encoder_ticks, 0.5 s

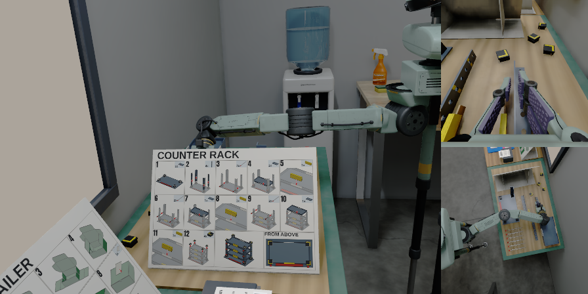R joints -22 95 108 48 125 103 -111, 915 194 48, 1 82 -58, 100 -1 0, 14. Torso joints 618. Base. Camera 570 1414 627, 19 -92 -33, -98 -18 -7
1795,3132,3272,2592,3466,3216,783,14,618,0,0,2048

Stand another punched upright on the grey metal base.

1795,3125,3274,2592,3467,3212,777,0,618,0,0,2048
